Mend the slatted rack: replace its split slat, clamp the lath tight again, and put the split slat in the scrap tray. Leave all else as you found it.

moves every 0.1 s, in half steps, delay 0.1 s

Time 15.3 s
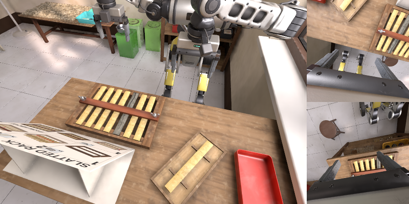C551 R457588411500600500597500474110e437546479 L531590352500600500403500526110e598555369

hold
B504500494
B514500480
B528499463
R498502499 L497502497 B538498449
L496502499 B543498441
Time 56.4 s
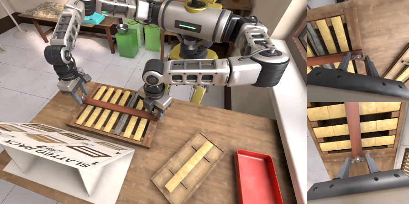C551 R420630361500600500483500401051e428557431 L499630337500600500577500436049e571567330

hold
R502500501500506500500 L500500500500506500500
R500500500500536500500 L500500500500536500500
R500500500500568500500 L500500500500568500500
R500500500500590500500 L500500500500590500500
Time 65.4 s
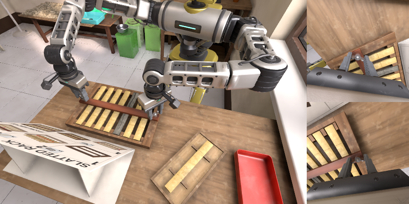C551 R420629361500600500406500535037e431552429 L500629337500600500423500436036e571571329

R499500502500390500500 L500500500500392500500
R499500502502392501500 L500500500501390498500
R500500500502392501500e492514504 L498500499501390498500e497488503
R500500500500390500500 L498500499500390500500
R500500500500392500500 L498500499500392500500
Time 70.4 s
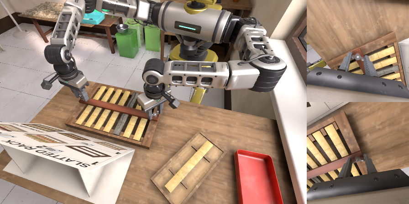C551 R420629361499600500406500535037e430554430 L499629337500600500423500436036e571571330

R500500500500390500500 L502500501500392500500
R500500500502392501500e492514504 L502498501500390500500
R500500500502392501500 L502498501500390500500
R500500500500390500500 L500500500501390498500
R502500501500392500500 L500500500503392499500
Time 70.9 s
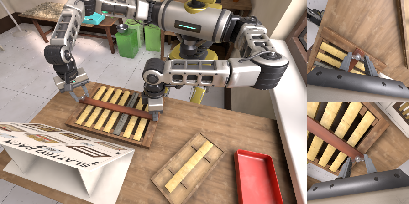C551 R420629361499600500422499437037e428557431 L499629337500600500516500401036e571569330

R502500501500402500500e503498499 L500498500500402500500
R500500500502416501500 L502498501500416500500e502488501
R500500500502450501500 L502500501500450500500
hold
R500502500500498500500 L500502500500498500500
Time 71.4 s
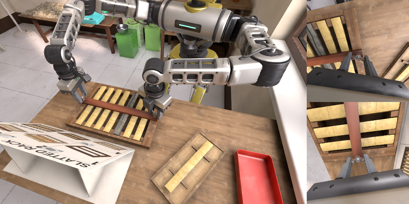C551 R420629361499600500482500402037e428557431 L499629337500600500576500436037e571567330

hold
R500500500500500500515 L500500500500500500514
R500500500500500500512 L500500500500500500512
hold
hold
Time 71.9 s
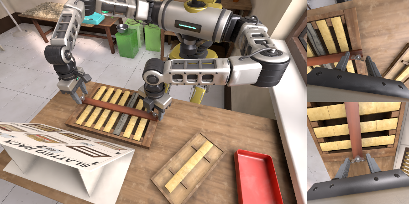C551 R420629361499600500483500402049e428557431 L499629337500600500577500436048e571567330

R500500500500506500500 L500500500500506500500
R500500500500536500500 L500498500500536500500
R500500500498568499500 L500498500500568500500
R500500500498590499500 L501500498500590500500
R500500500500602500500e506494496 L500502500500604500500
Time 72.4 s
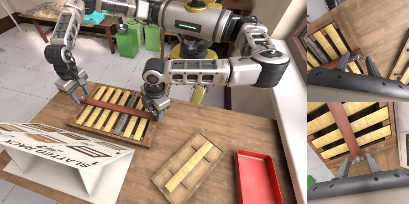C551 R420630361499600500449499414049e429556431 L499629337500600500549500413048e571567330

R500498500500608500500 L500500500500608500500
R500500500500610500500 L500500500500608500500
R500498500498610499500 L500500500499610502500
R500500500498610499500e505490498 L500500500500610500500e500500500
R500500500500608500500 L500500500500610500500
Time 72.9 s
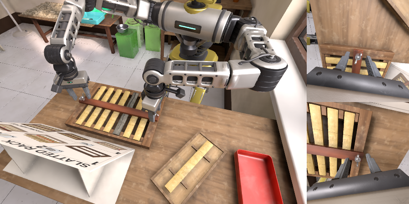C551 R420629361500600500400500500049e431553429 L500629337500600500451500413048e571570330

R500500500500608500500 L498500499500610500500
R501498498500610500500 L500502500500608500500
R500500500500610500500e507486492 L500500500500608500500
R500500500500608500500e501496498 L500500500500610500500
R500500500500606500500e500500500 L500500500500608500500
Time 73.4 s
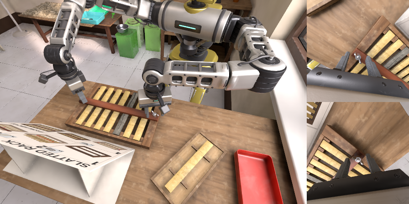C551 R420629361499600500441500580049e433549427 L499629337500600500401500488048e571571329

R500502500500600500500e500500500 L500502500500598500500
R500500500500584500500e497502501 L500500500500584500500
R500502500500550500500 L500500500500550500500
hold
R500500500 L500500500500502500500
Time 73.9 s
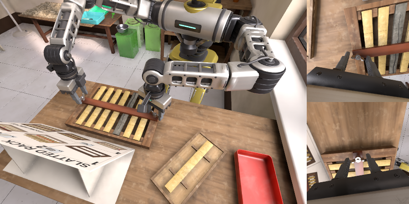C551 R420629361500600500518500598049e433549427 L499629337500600500423500564048e571572329

hold
R500500500500500500485 L500500500500500500485
R500500500
hold
hold
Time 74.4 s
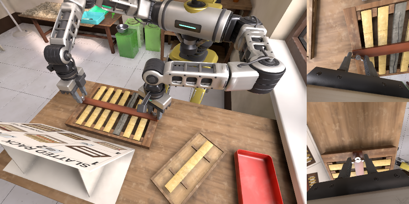C551 R420629361500600500518500598037e433549427 L499629337500600500424500565036e571572329

R500500500500494500500 L500500500500494500500
R500500500500464500500 L500500500500464500500
R500500500500432500500 L500500500500432500500
R500500500500410500500e490516509 L500500500500410500500
R500500500500396500500 L500500500500396500500
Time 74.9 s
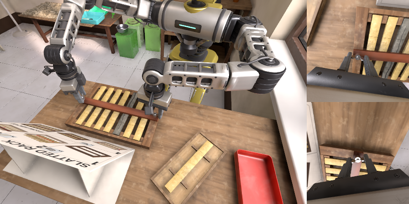C551 R420629361500600500482500598037e432550428 L499629337500600500406500534036e571572329

R500500500500392500500 L500500500500392500500
R500498500500392500500 L500500500500390500500
R500498500500390500500e491516507 L500500500500390500500
R500500500500390500500 L500500500500392500500e499488502
R499500502502392501500 L500500500500392500500
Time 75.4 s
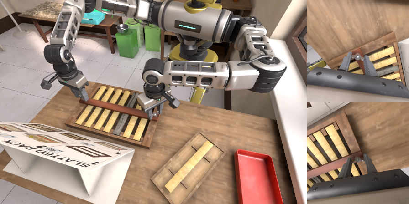C551 R420629361500600500406500535037e430554430 L499629337500600500423500436036e571571329

R500498500500392500500 L500500500500390500500
R500500500500390500500 L500500500500390500500
R500502500500390500500 L500498500500390500500
R500500500500392500500 L500498500500390500500
R500500500500394500500 L500500500500394500500
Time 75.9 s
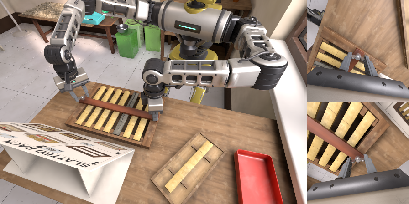C551 R420629361500600500423499437037e429557431 L499629337500600500516500401036e571569330

R500500500502400501500 L502500501500402500500
R500500500502416501500 L502500501500416500500e502488501
R502500501500450500500 L502500501500450500500
hold
R500500500 L502500501
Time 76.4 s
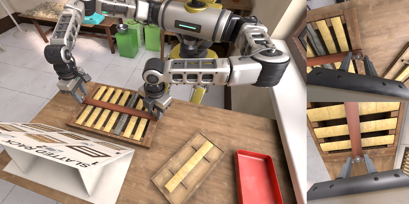C551 R420629361500600500483500402037e428558431 L499629337500600500576500436036e571567330

hold
R500498500500500500512 L502500501500500500515
L500500500500500500512
hold
L500500500
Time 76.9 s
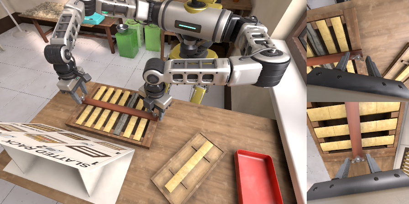C551 R420629361500600500483500402049e428558431 L500629337500600500576500436048e571567330

R500500500500506500500 L500500500500506500500
R500500500500536500500 L500500500500534500500
R500500500500568500500 L500500500500568500500
R500500500500590500500 L500500500500590500500
R501500498500604500500 L500500500500602500500
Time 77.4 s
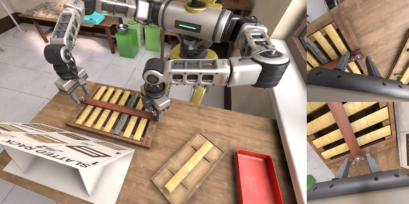C551 R420629361500600500449500414049e429557431 L500629337500600500549500413048e571568330

R498500499500608500500 L500498500500608500500
R500500500500608500500e505492498 L500500500500610500500
R502500501498610499500 L498500499500610500500
R502500501500610500500 L498500499500610500500
R500500500500608500500 L500500500500608500500
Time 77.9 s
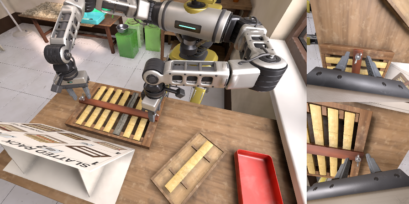C551 R420629361500600500400500500049e430553430 L499629337500600500451500413048e571570330

R500500500499608502500e508486495 L501500498500608500500
R500500500500610500500 L500498500500610500500e500498500
R501500498500610500500 L500500500500610500500
R500500500500608500500e506492496 L500500500500610500500
R500500500500606500500e499500502 L500502500500608500500
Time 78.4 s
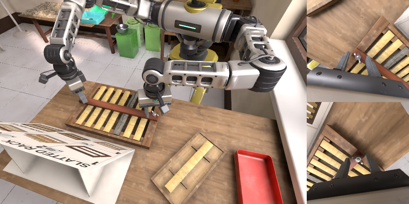C551 R420629361500600500449500586049e433549427 L499629337500600500400500499048e571571329

R499500502500600500500 L500500500500598500500
R500500500500584500500e499502502 L500500500500582500500
R503500499500550500500 L501500498500550500500
L500500500
hold
